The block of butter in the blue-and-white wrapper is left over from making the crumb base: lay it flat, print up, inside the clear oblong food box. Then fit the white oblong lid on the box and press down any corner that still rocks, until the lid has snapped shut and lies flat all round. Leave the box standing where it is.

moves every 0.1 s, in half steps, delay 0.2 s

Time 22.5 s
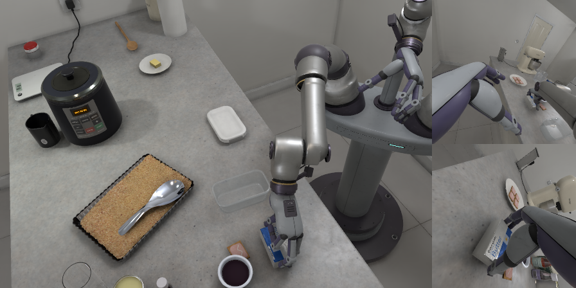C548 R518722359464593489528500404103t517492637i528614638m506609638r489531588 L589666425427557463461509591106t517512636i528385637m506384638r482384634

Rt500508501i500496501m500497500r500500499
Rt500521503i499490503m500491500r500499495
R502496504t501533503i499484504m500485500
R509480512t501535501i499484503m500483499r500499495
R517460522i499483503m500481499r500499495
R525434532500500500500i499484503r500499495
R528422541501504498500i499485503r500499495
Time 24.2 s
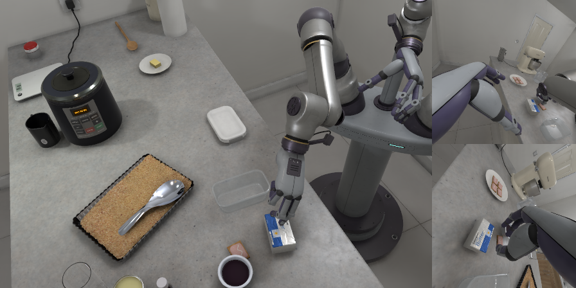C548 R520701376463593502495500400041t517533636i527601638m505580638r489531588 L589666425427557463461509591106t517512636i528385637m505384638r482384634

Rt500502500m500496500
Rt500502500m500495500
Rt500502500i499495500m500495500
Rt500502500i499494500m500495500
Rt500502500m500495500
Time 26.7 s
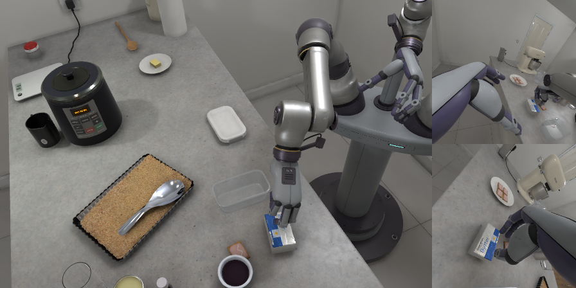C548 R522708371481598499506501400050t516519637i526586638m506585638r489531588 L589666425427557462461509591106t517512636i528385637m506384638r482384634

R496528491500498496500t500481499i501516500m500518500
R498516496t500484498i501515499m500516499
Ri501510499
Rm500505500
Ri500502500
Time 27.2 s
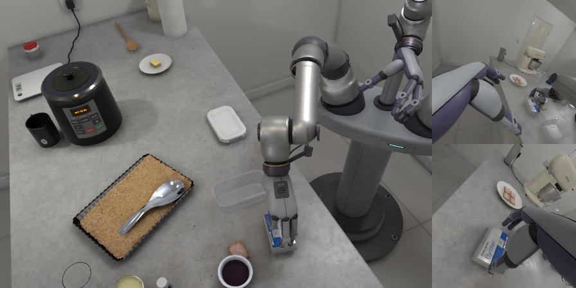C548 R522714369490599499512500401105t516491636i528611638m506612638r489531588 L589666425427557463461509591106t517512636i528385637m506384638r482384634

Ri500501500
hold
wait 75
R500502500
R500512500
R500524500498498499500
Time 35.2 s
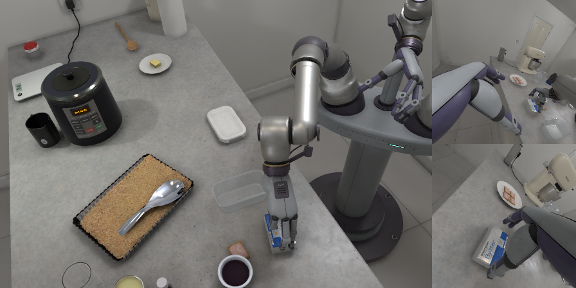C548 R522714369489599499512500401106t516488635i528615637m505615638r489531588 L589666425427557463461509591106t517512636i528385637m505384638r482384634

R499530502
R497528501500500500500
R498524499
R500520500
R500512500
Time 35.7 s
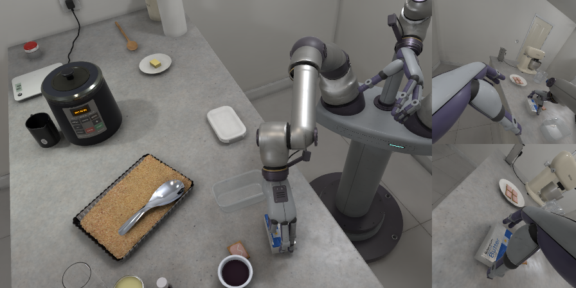C548 R522720369490599498513500401106t516488635i528615637m506615638r489531588 L589666425427557463461509591106t517512636i528385637m505384638r482384634

hold
hold
Rt500508502i500497501m500497500
Rt500510502i500495501m500495500
hold
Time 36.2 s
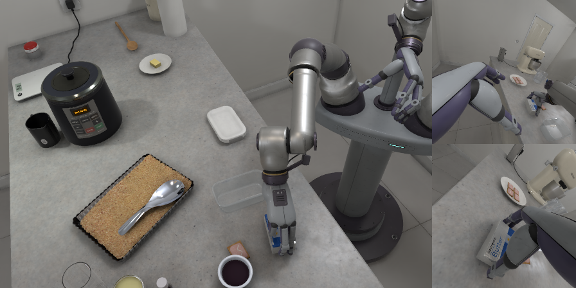C548 R521723369490599499513500401106t516489636i528615637m505615638r489531588 L589666425427557463461509591106t517512636i528385637m506384638r482384634

Rt500501500i500495500m500495500
Ri500501500m500495500
Ri500501500m500495500
Rt500506501i500497501m500499500
Rt500515502i499491501m500495500r500499496
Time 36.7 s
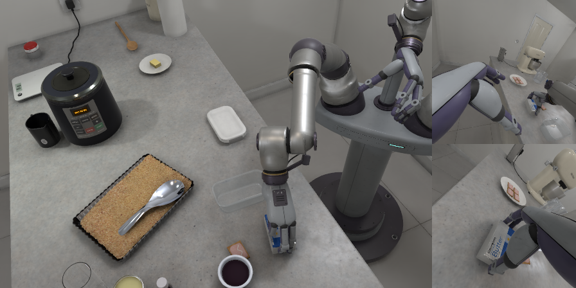C548 R521723369490599499513500401101t516493637i528613638m505609638r489531588 L589666425427557463461509591106t517512636i528385637m505384638r482384634

Rt501523502i499488502m500491500r500498495
R500496500t501524502i499489502m500489500
R502478504t501524501i499488502m500488500r500499495
R506454509i499488502r500499495
R509428512500502500500r500499495
R508414517500506500500t500523501r500499495
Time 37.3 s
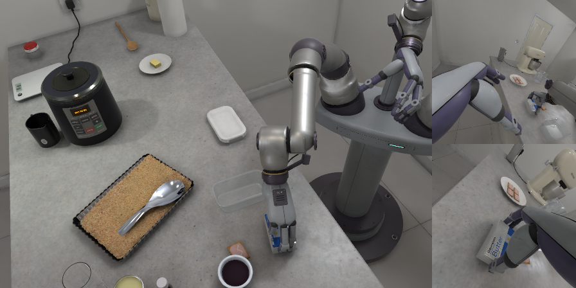C548 R522720369490599499513500401096t517497637i528610638m505608638r489529582 L589666425427557463461509591106t517512636i528385637m506384638r482384634

R500424523500516500500r500499495
R488446528500528500500r500499495
R479470527500536500500r500500495
R475484525500536500500
R476490523500536500500
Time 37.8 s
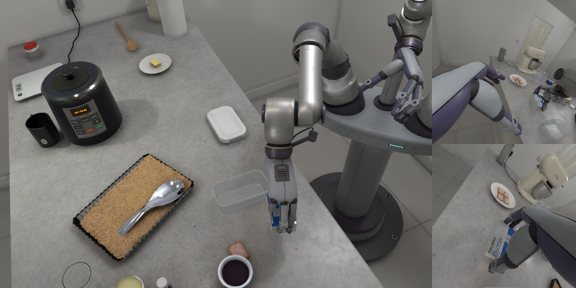C548 R520702376490599500493500400096t516497637i528609638m506608638r489527573 L589666425427557463461509591106t517512636i528385637m506384638r482384634

R476488523499536502500
R478490524499536502500
R477492526500536500500
R475494525500536500500
R476496523502536501500
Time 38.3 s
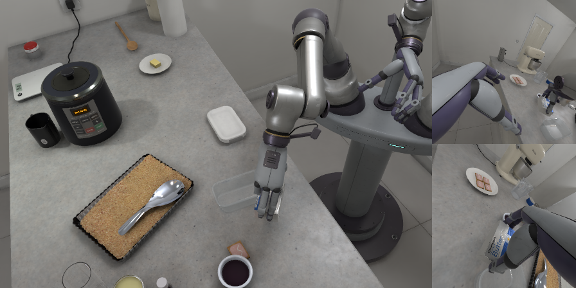C548 R515700382490599503464499407096t516497637i528609638m505608638r489528572 L589666425427557463461509591106t517512636i528385637m506384638r482384634

R476498523502536501500
R475498525500536500500
R475500525500536500500
R476502523500536500500
R475504525500536500500
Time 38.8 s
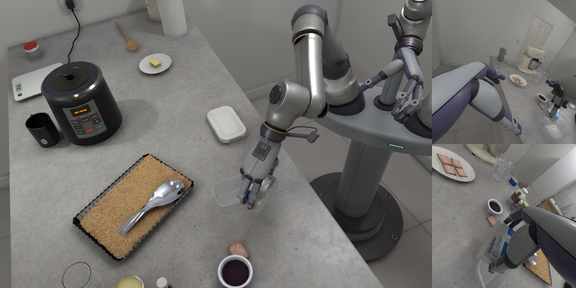C548 R508700389493599507435500424096t516497637i528609638m505608638r489528572 L589666425427557463461509591106t517512636i528385637m506384638r482384634

R475506525502536501500
R478506524502536501500
R478506524499534502500
R479506522499532502500
R481506519502528501500
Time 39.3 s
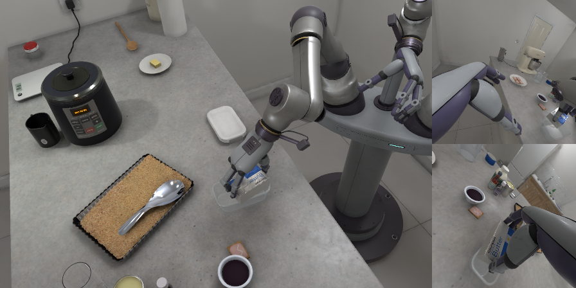C548 R502701396495599509413500451096t516497637i528609638m505608638r489528572 L589666425427557463461509591106t517512636i528385637m505384638r482384634

R484504514502522501500
R489502510500514500500
hold
R499500502
hold
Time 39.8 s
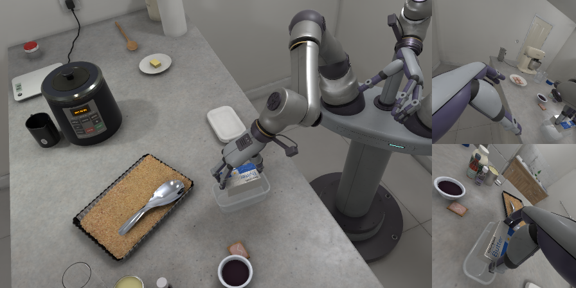C548 R498703400497599510405500470096t516497637i528609638m505608638r489528572 L589666425427557463461509591106t517512636i528385637m506384638r482384634

hold
R502512501500502500500
R501528503
R499538502
R500536500
R501538498
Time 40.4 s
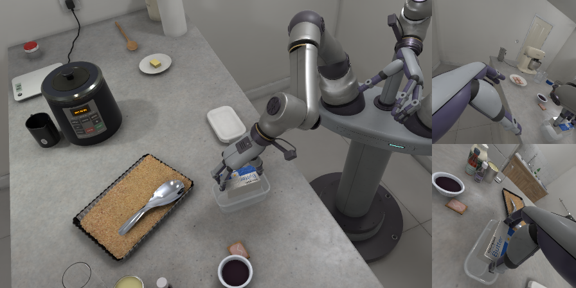C548 R498708400497599510404500471096t516497637i528609638m505608638r489528572 L589666425427557463461509591106t517512636i528385637m506384638r482384634

R500538500
R499538502
R500532500500500500500
R500524500
R500516500
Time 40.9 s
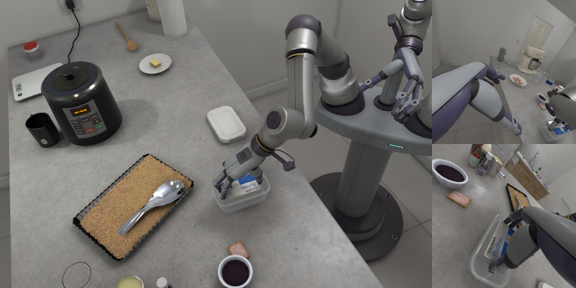C548 R498718400497599510404500471096t516497637i528609638m506608638r489528572 L589666425427557463461509591106t517512636i528385637m505384638r482384634

R500512500
R502510501
hold
R500500500
hold
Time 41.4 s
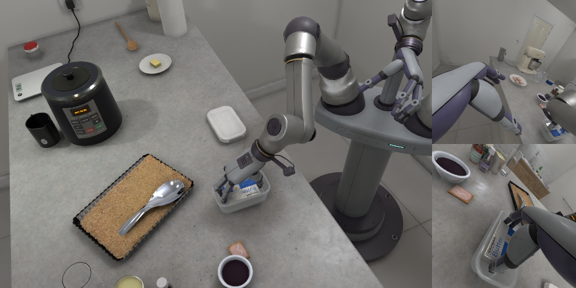C548 R498722400497599510404500471096t516497637i528609638m506608638r489528572 L589666425427557463461509591106t517512636i528385637m506384638r482384634

hold
R500500500
R500502500
R500506500
R500498500
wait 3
Ri500489501r500500499
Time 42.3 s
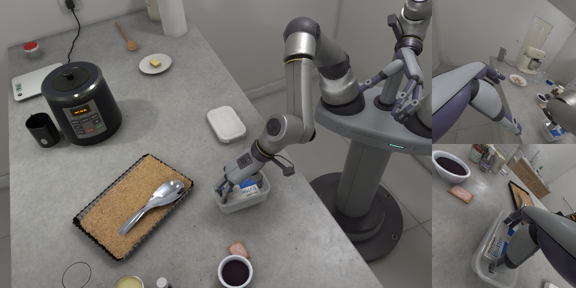C548 R498722400497599510404500471096t516497637i528609638m505608638r489528572 L589666425427557463461509591106t517512636i528385637m506384638r482384634

hold
R500500500t500516501i500492501m500492500
Rt500505501i500498501m500498500
Rt500499500i500501501m500501500r500500501
Rt500499500i500502500m500501500
Rt500499500i500502500m500502500
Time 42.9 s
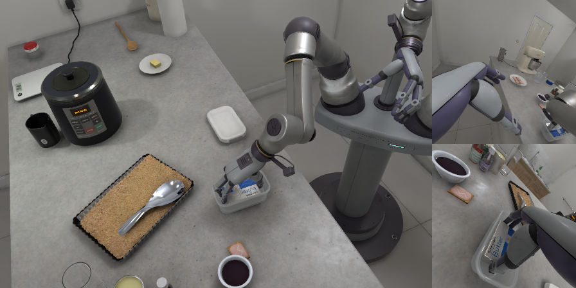C548 R498722400497599510404500471098t516495637i528610638m506609638r489528571 L589666425427557463461509591106t517512636i528385637m505384638r482384634

Rt500498500i500502500m500502500
Rt500497500m500503500
Ri500501500
Rt500499500
hold
hold
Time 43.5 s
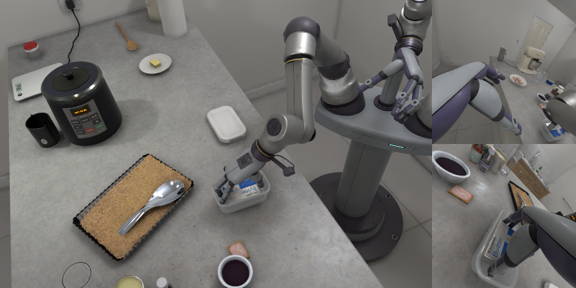C548 R498722400497599510404500471106t515491636i528614638m506613638r489528572 L589666425427557463461509591106t517512636i528385637m506384638r482384634

hold
R500478500
R500454500
R500436500t501499500r500500505
R500432504t501498500m500501500r500501510
R496438533i500499500r500502510
R490452565503498499500t500499500i500501500r500502510
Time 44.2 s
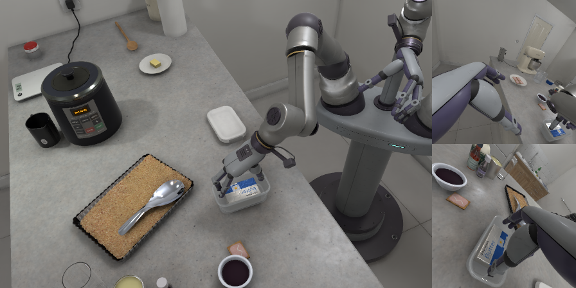C548 R498710401497599510404500471106t516490636i528614638m506613638r489528576 L589666425427557462461509591106t517512636i528385637m505384638r482384634

R486474588t500499500i500501500m500501500r500502507
R485496599502498501500m500502500r500501505
R484504608502496501500t500499500r500501503
R486506606503496499500t500499500
R486510606503498499500i500501500
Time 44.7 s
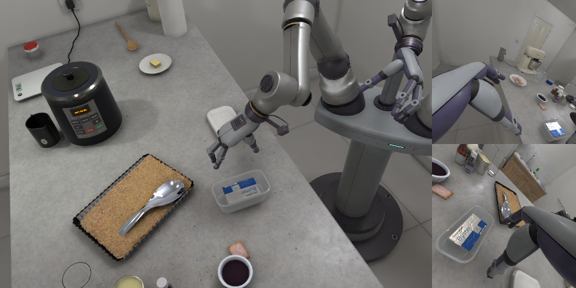C548 R495704424496599511405500468106t516489636i528614637m505615638r489530587 L589666425427557463461509591106t517512636i528385637m506384638r482384634

R487514605503498499500
R486520606503496499500
R486522602
R486526602502498501500
R486528598502496501500
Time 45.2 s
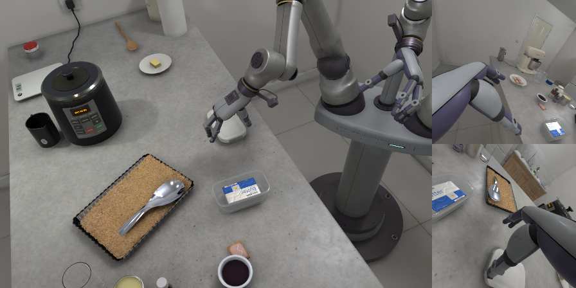C548 R491708453496599513406500466106t516488636i528615637m506615638r489531588 L589666425427557463461509591106t517512636i528385637m505384638r482384634

R487528596503496499500
R490528581
R493530550
R496530521
R500520504
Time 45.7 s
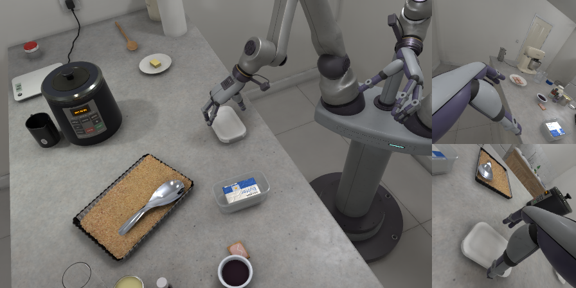C548 R489716475495599514407500463106t516488636i528615637m505615638r489531588 L589666425427557463461509591106t517512636i528385637m506384638r482384634

hold
R500500500
hold
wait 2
R500512500
R500526500499498502500
